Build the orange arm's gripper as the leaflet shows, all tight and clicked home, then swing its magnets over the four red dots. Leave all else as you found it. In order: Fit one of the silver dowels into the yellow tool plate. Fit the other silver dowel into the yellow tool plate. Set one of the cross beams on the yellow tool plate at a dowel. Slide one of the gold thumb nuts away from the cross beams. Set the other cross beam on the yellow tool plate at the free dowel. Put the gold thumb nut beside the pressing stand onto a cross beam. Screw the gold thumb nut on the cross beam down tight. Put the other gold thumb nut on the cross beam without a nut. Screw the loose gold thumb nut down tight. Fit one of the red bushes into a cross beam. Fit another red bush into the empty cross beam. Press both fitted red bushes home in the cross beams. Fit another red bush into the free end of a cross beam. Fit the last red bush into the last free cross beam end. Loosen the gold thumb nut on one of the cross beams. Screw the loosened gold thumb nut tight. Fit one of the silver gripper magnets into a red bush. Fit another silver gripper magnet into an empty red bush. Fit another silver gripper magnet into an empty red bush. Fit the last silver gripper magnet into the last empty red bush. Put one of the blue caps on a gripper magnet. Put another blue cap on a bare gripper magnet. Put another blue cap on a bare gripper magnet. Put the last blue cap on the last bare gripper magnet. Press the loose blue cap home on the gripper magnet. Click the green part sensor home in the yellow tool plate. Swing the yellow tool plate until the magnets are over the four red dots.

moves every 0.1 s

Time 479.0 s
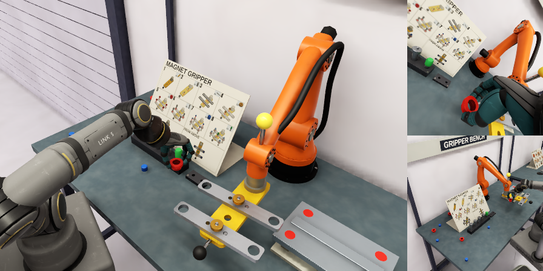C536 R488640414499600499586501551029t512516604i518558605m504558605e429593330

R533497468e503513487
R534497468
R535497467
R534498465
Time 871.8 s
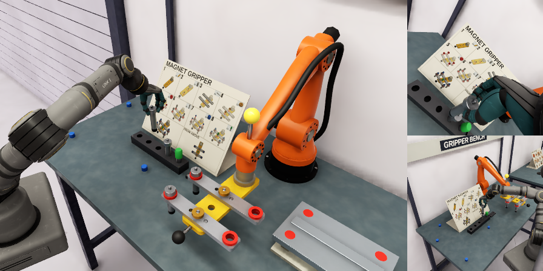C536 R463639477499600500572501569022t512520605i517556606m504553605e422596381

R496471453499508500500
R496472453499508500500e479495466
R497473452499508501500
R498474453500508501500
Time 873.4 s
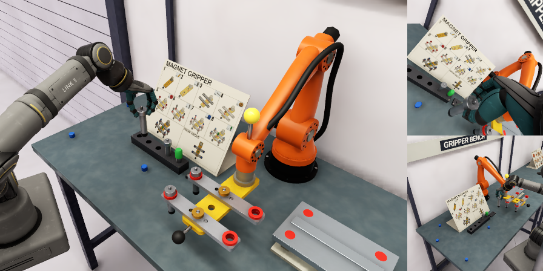C536 R463621445500600499583501555022t513520604i517556606m503553605e409593360

B524461500
B530453501
B532449501
B531450501
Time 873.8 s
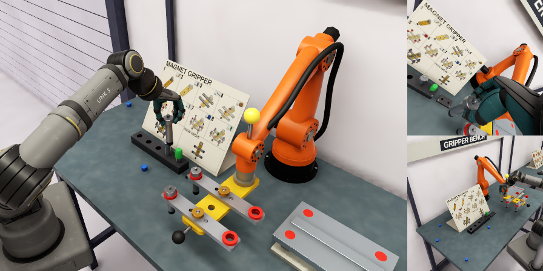C536 R484621435499600499583501555022t513520604i517556606m503553605e428593351

B527456500
B521466500
B513479500
hold
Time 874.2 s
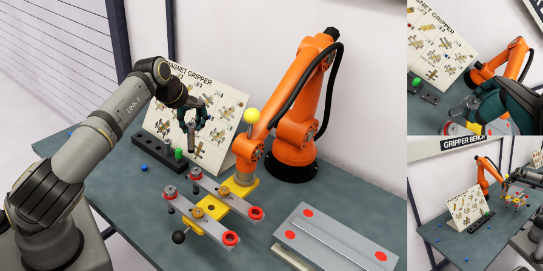C536 R497621428499600500583501555022t513520604i517556606m503553605e443593343

hold
hold
hold
hold
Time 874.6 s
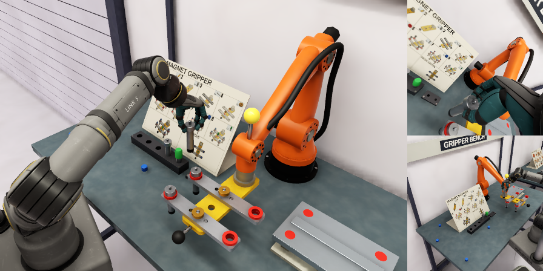C536 R496621428499600499583501555022t513520604i517556606m503553605e443593343

R503499493500501500500
R505499486500502500500
R509500475500503500500
R512500467500504500500
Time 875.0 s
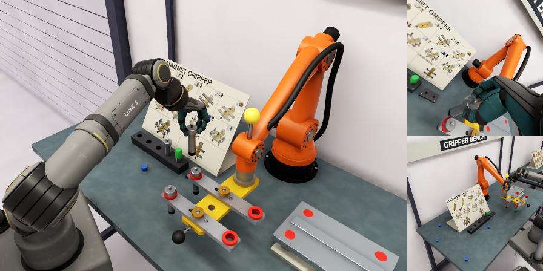C536 R497621425499600499584501554022t513520604i517556606m503553605e442594341

R516500460500506500500e492511480
R519499455500507500500
R521499452500507500500
R523500453499507500500e492511483
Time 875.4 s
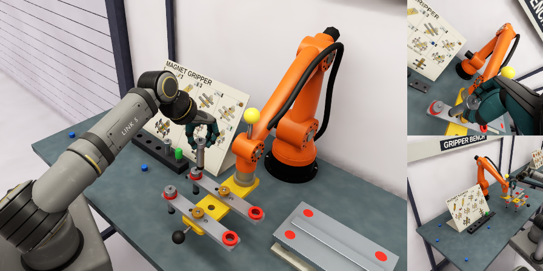C536 R504621409499600500588501547022t513520604i517556606m503553605e439597334

R528502457499507500500
R535503461499507500500
R540504464500508500500
R541504467500507500500e510507501
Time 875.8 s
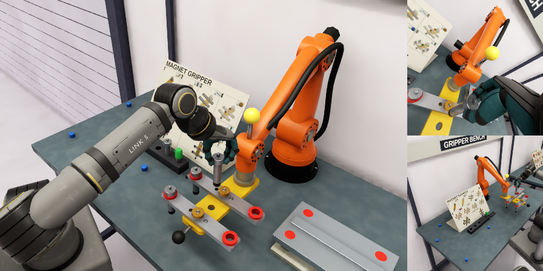C536 R515622395499600500592501540022t513520604i517556606m503553605e439600331

R540505468500507500500
R540505470500507500500
R542508475501507499500
R543511483501507499500
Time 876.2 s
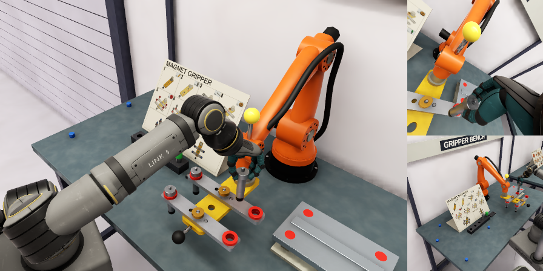C536 R529624386499600501595501532022t513520604i517556606m503553605e443602333

R536515491502505499500
R525517497e515510504
R513516501501502499500
R505514501
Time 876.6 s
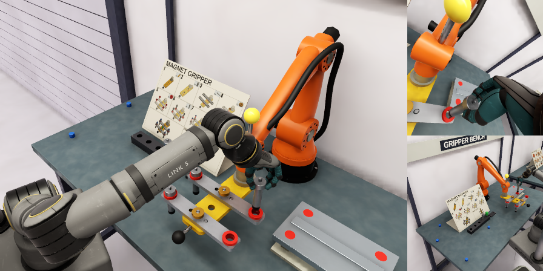C536 R537629385499600502596500529022t513520604i517556606m503553605e449605335

R501509501
hold
hold
hold
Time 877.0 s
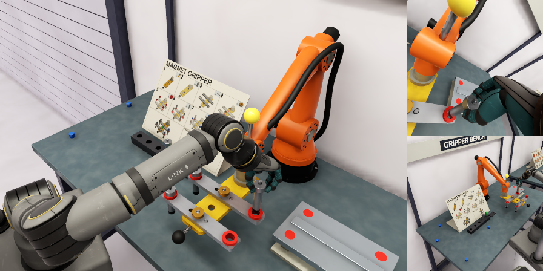C536 R537632385500600502596500528022t513520604i517556606m503553605e449606334

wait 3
R500499501
hold
hold
R500500500t501516496
R500500499
R500501498
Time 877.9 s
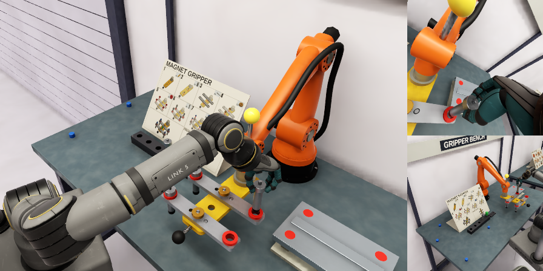C536 R537632385500600502596500528022t512520604i517556606m503553605e449606334

hold
R500501499
R500501500
R501501500
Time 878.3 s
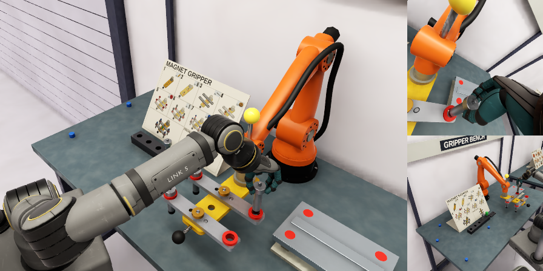C536 R537633384500600502596500528022t512520604i517556606m503553605e448606334

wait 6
R500500501
hold
hold
R500499500
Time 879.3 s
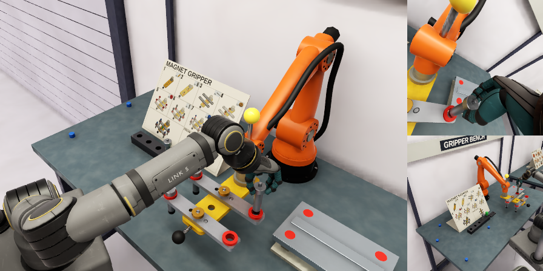C536 R538633384500600502596500528022t512520604i517556606m503553605e449606334

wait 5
R499500501
hold
R499502500
R500502500
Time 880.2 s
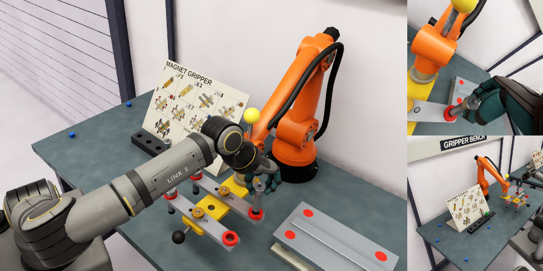C536 R537633384500600502596499528021t512521604i517556606m503553605e448606333

R500503500
R500503500t501515496i500487496m500495498
R500503500
R500503500t502515496
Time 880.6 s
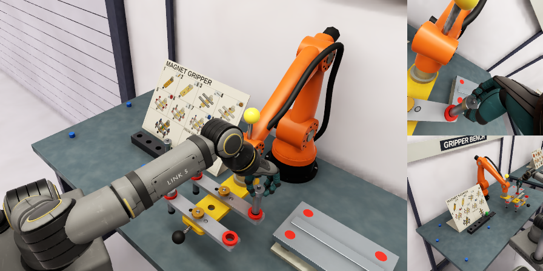C536 R537635384500600502596499528016t511523604i518553605m503550604e448606333

R500502500
R501502500
hold
hold
